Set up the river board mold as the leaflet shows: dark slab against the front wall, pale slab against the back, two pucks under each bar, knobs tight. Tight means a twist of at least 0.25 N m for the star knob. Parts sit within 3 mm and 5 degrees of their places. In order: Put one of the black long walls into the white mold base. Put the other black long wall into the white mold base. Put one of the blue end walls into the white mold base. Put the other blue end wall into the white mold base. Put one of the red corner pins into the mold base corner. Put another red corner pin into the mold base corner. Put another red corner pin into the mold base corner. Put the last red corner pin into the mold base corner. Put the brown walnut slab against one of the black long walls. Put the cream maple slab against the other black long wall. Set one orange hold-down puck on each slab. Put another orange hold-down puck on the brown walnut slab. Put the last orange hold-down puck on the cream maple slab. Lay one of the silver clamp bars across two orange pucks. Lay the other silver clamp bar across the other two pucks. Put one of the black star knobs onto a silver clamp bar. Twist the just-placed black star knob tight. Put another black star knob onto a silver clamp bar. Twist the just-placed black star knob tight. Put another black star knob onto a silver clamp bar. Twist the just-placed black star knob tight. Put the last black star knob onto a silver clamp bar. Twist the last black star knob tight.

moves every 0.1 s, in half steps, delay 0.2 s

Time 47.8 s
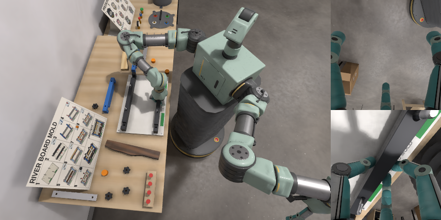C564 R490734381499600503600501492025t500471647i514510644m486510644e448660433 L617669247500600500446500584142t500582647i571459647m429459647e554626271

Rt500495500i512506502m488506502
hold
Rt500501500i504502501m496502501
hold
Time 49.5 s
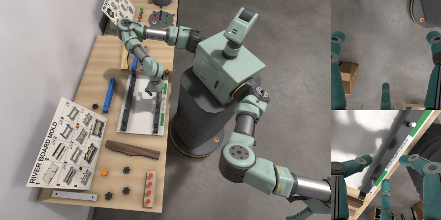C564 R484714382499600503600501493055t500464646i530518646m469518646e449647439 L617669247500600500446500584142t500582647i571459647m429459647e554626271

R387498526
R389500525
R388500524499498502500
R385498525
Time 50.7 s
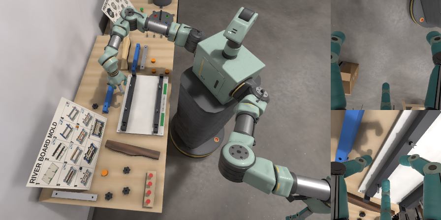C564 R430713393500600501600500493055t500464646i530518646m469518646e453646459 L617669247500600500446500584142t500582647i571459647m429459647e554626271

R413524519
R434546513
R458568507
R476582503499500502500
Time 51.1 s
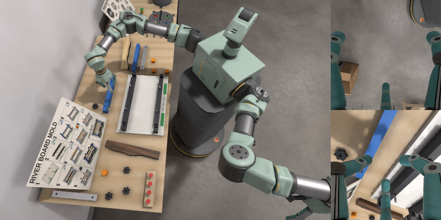C564 R412715397500600500600500493055t500464646i530518646m469518646e452647455 L617669247500600500446500584142t500582647i571459647m429459647e554626271

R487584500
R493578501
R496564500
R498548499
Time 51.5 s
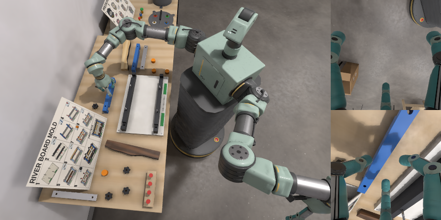C564 R405729397500600500600500493055t500464646i530518646m469518646e450655451 L617669247500600500446500584142t500582647i571459647m429459647e554626271

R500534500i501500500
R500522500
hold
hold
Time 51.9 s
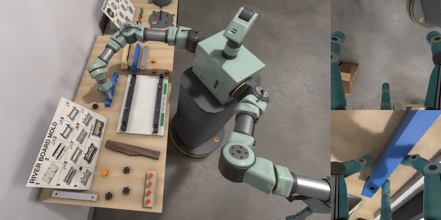C564 R405738397500600500600500493056t500464646i531518647m469518646e449660450 L617669247500600500446500584142t500582647i571459647m429459647e554626271

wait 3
R504498505500502500500
R507498508500504500500i500499500
R509498516500508500500
R513498523500508500500
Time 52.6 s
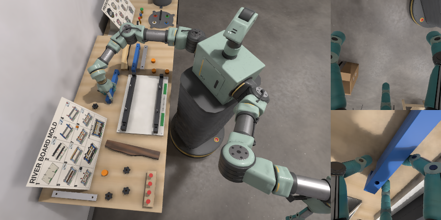C564 R405739397500600500600500493056t500464646i531518647m469518646e449661449 L617669247500600500446500584142t500582647i571459647m429459647e554626271

R512496533
R510496541
R506496548
R505498550
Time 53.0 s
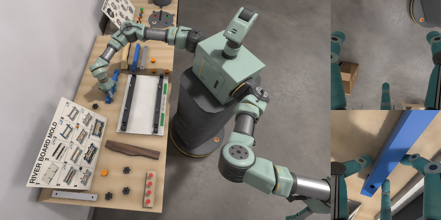C564 R406739400500600500599500489056t500464646i532518647m469518646e450661453 L617669247500600500446500584142t500582647i571459647m429459647e554626271

R506498548
R507498547
R508498540
R507498533
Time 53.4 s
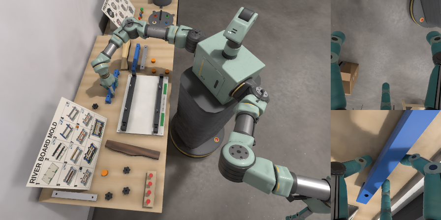C564 R407739409500600500599500489056t500464646i532518647m469518646e452661460 L617669248500600500446500584142t500582647i571459647m429459647e554626271

R507498526
R503498520
R502498513
hold
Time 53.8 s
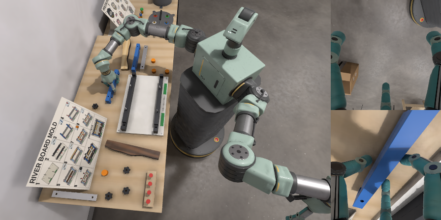C564 R408739414500600500599500489056t500464646i532518647m469518646e453660465 L617669248500600500446500584142t500582647i571459647m429459647e554626271

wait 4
R503496499
hold
hold
Rt500508500i493496500m507496500
Rt500512500i489494500m510494500
Rt500511500i489494500m510494500
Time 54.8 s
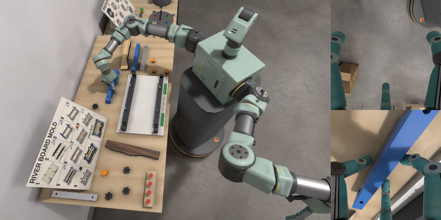C564 R408739415500600500599500489056t500464646i532518647m469518646e454660466 L617669248500600500446500584142t500582647i571459647m429459647e554626271

Rt500507498i490495497m510494497
Rt500517492i479488488m522488488
Rt500527485i469481478m531482478
Ri477483482m524483482
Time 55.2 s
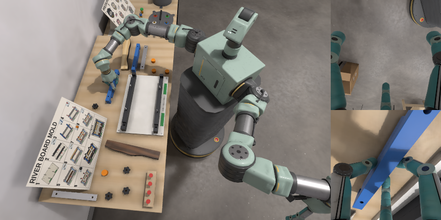C564 R408739415500600500599500489033t500474647i521513646m479512646e454660466 L617669248500600500446500584142t500582647i571459647m429459647e554626271

Rt500527486i482484486m517484486
Rt500525488i487485490m512486491
Rt500523490i489487492m510487493
Rt500521491i491488493m508488494
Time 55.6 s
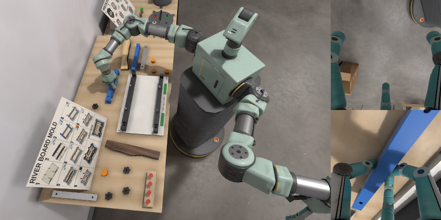C564 R408739415500600500599500489017t500476646i506511640m494511640e454660466 L617669248500600500446500584142t500582647i571459647m429459647e554626271

Rt500518492i494489494m506489495
Rt500514495i498492498m501492498
R504492500t500512495i501493499m499493499
R504488502t500511496i502494500m497494500
R502480501t500510497i504495501m496496501
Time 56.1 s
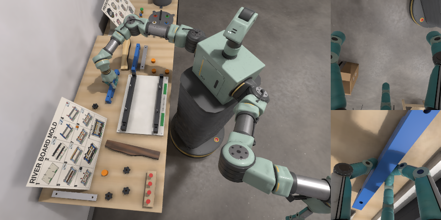C564 R408739415500600500599500489017t500475646i507511641m494511641e454660466 L617669248500600500446500584142t500582647i571459647m429459647e554626271

R502470501t500509497i505496501m495496501
R503460499t500508497i505497501m495497501
R503448499t500506498i506498502m493498502
R503436499t500505498i506498502
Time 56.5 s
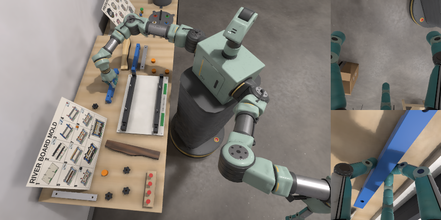C564 R408736415500600500599500489020t500475647i509511642m491511642e454659466 L617669248500600500446500584142t500582647i571459647m429459647e554626271

R503428499i503497501m497497501
R501420498t500506498i499497499m501497499e504458497
R502416496t500509497i499495499m501495499
R502416496
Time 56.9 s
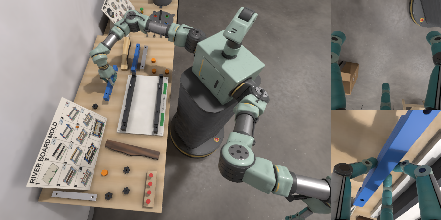C564 R408728415500600500599500489025t500474647i513512644m487512644e454655467 L617669248500600500446500584142t500582647i571459647m429459647e554626271

R506420494t500511497i498495499m502495499
R516436486500490500500t500510497i499495499m501495499
R527452474500478500500t500509497i500496499m500496500
R539472457500468500500t500507497i502497500m498497500
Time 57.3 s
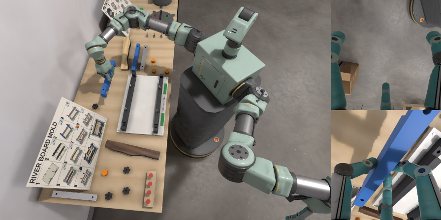C564 R408715415500600500599500489023t500475647i512511644m487511644e455648467 L617669248500600500446500584142t500582647i571459647m429459647e554626271

R545484445500462500500t500506498i503498501m497498501
R546492439500462500500t500505498i504498501m496498501
R547494437500460500500t500504498i504498501
R546496439500460500500i504498501m496498501
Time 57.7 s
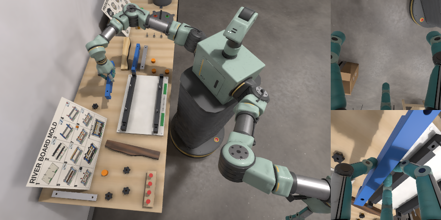C564 R414709407500600500600500507025t500475647i513512645m486512645e455645465 L617669248500600500446500584142t500582647i571459647m429459647e554626271

R546496439500460500500t500504499i503499501m497499501
R544496439497460501500i500498499m500498499
R544494439497460501500t500506498i497497498m503497498
R544494439498460499500t500505499i498498499m503498499
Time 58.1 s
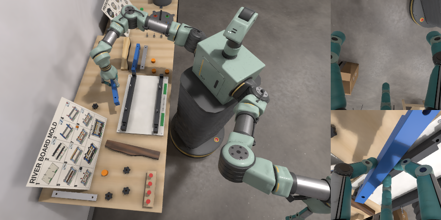C564 R421709397500600500596500529029t500474647i517513646m482513646e454644460 L617669247500600500446500584142t500582647i571459647m429459647e554626271

R546498439500460500500t500499500i504500501m497500501
R549500438500460500500t500498501
R492498514500508500500
Rm498501501
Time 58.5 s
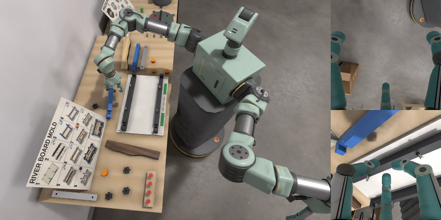C564 R428709386499600500586501550025t500478646i517511646m483511645e452643454 L617669248500600500446500584142t500582647i571459647m429459647e554626271

hold
hold
hold
R496502500500502500500t500499500i501501501m499501500
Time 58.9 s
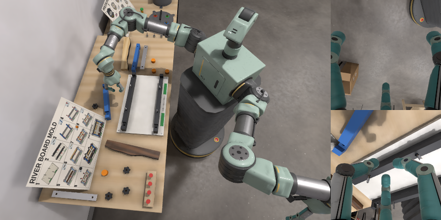C564 R426709389500600499589501545029t500477647i520511646m480511647e452643455 L617669248500600500446500584142t500582647i571459647m429459647e554626271

R488506498500504500500t500497500i503502501m497502500
R475514496500508500500i502502500
R464520495500510500500t500497500i503502500m497501500
R454528493499514502500t500496500i503502500m497502500
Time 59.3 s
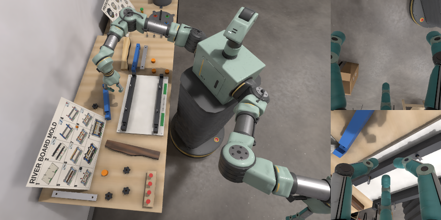C564 R424710389500600500590500544033t500475647i521512647m479512647e452644455 L617669247500600500446500584142t500582647i571459647m429459647e554626271

R444532491499516502500i503502500m497502500
R437536491499518502500t500495500i504502500m496502500
R435538490502518501500t500497500
R437540491502518501500t500495500i505503500m495503500
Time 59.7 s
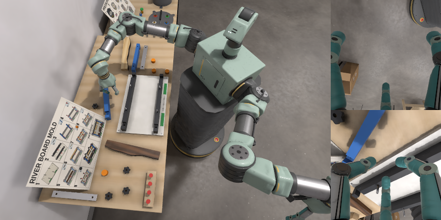C564 R418714388500600499593501537040t500472647i524514647m476514647e451646450 L617669247500600500446500584142t500582647i571459647m429459647e554626271

R442542490502518501500t500497500i503502500m497502500
R454546489499514502500t500496500i504502500m496502500
R466552491499510502500
R478558495499506502500
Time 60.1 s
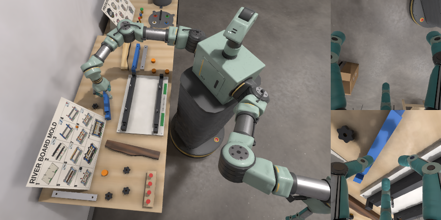C564 R406722386500600500596500526051t500466647i529517647m471517647e449651442 L617669247500600500446500584142t500582647i571459647m429459647e554626271

R487560500
R495554502
R501546503
R504532502
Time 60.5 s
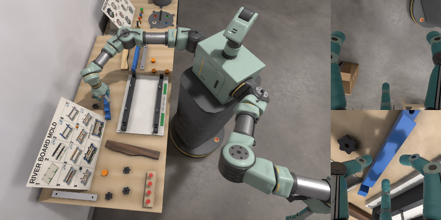C564 R402730384500600500597500523056t500464647i531518647m469518647e448657437 L617669247500600500446500584142t500582647i571459647m429459647e554626271

R504520502
R502510501
hold
hold
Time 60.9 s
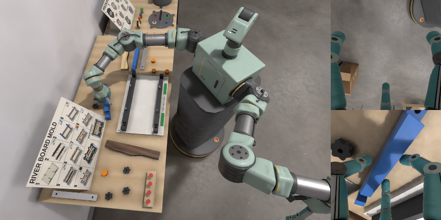C564 R401737385499600500597501523056t500464647i531518647m469518647e448661436 L617669247500600500446500584142t500582647i571459647m429459647e554626271

hold
R504500502t500505500i496498500m504498500
R504502502t500505498i494497498m506497498
R504504502t500516495i481489493m519489493
Rt500505500i496498500m504498500
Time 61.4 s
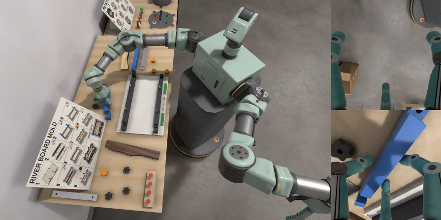C564 R401738384499600500597501523052t500467647i530517647m470517647e448662436 L617669247500600500446500584142t500582647i571459647m429459647e554626271

Ri499500502m500500502
Rt500495502i507503503m499500503
Rm502498501
Rm503498500
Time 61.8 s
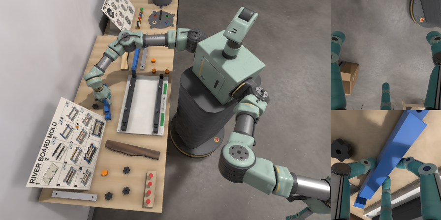C564 R402739384499600500597501523037t500473646i522514646m477513646e448662436 L617669247500600500446500584142t500582647i571459647m429459647e554626271

Rm504497500
Rt500499500m504497500
Rm504497500
Rm505497500
Rm505497500
Rm505496499
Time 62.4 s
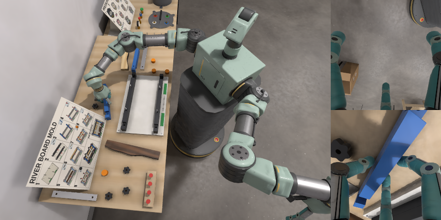C564 R402739384499600500597501523040t500469647i526515647m481511647e448662436 L617669247500600500446500584142t500582647i571459647m429459647e554626271

R501496503m506496499
Rm506496499
hold
Rm505496499
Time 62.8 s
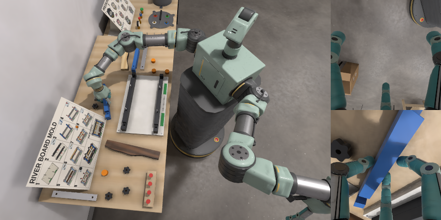C564 R402739384499600500597501523036t500468647i526515647m486509647e448662436 L617669247500600500446500584142t500582647i571459647m429459647e554626271

Rm505496499
Rm505496499
Rm506495499
Rt500508498i491495497m509493494
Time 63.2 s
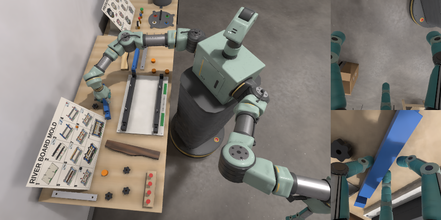C564 R401739384499600500597501523033t500468647i526515647m490507648e448662436 L617669247500600500446500584142t500582647i571459647m429459647e554626271

Rt500521492i476486488m522485482
Rt500532485i465480477m532480468
Rt500532483i471484478m530478466
Rt500532483i476487482m527476469
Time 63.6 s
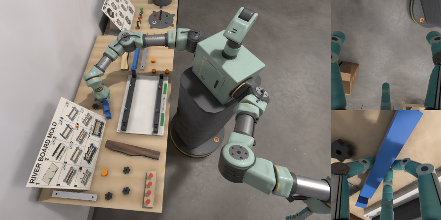C564 R401739385499600500597501523017t500471646i512507641m501507644e448662436 L617669247500600500446500584142t500582647i571459647m429459647e554626271

R504496502
hold
Ri475487482
hold
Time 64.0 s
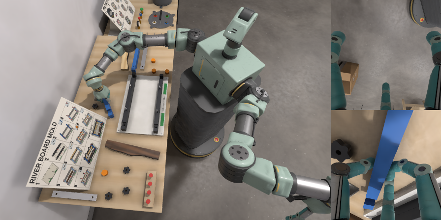C564 R401739385499600500597501523017t500472645i512506641m503507643e448662436 L617669247500600500446500584142t500582647i571459647m429459647e554626271

hold
hold
hold
R504494502
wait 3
R502492501m525475469
R501490503
R504486502
R504482502
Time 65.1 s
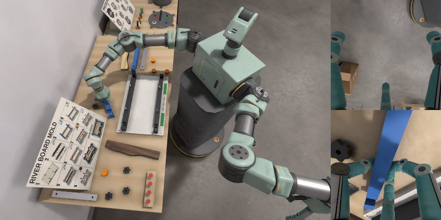C564 R402739385499600500597501523017t500472645i513506641m503507643e448662436 L617669247500600500446500584142t500582647i571459647m429459647e554626271

R505478503
R504474502
R504474502
R501476503
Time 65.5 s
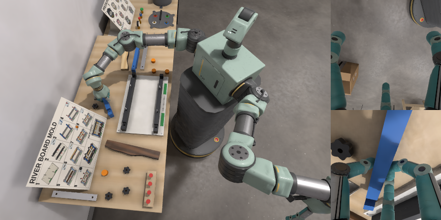C564 R402737385499600500597501523017t500472645i513506641m503507643e448661436 L617669247500600500446500584142t500582647i571459647m429459647e554626271

Rm525474469
hold
R504494502
hold
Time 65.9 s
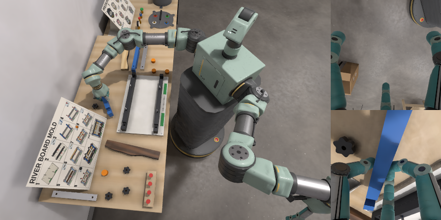C564 R402733385499600500597501523017t500472645i513506641m503507643e448659437 L617669247500600500446500584142t500582647i571459647m429459647e554626271

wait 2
R504490502
R504484502m524473469
R505474503
R505466503
R507456504
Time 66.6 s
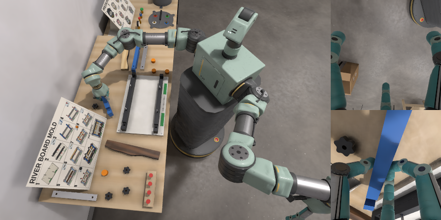C564 R402732385499600500597501523017t500472645i513506641m503507643e448659437 L617669247500600500446500584142t500582647i571459647m429459647e554626271

R507448504
R507438504
R507430504
R509424500
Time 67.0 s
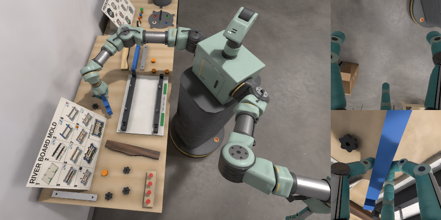C564 R402727385499600500597501523016t500472645i513506641m503507643e448655438 L617669247500600500446500584142t500582647i571459647m429459647e554626271

R511420497
R518426491496500498500
R527430487493500496500
R538440484484498492500
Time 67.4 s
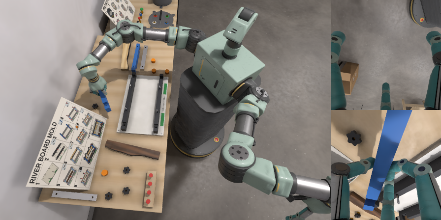C564 R403715385499600500597501523016t500472645i513506641m503507643e449649439 L617669247500600500446500584142t500582647i571459647m429459647e554626271

R544448481477498488500m523472468
R554456479470498484500
R560462473468498483500
R563464470468498483500
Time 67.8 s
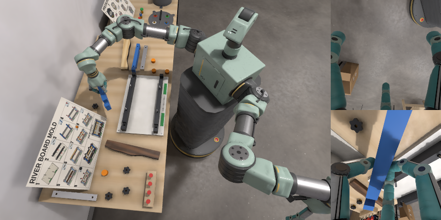C564 R408705382503600493597499523016t500472645i513506641m503507643e450644443 L617669247500600500446500584142t500582647i571459647m429459647e554626271

R564466468468498483500
R566466469468498483500
R567466468468498483500
R570464467469498481500
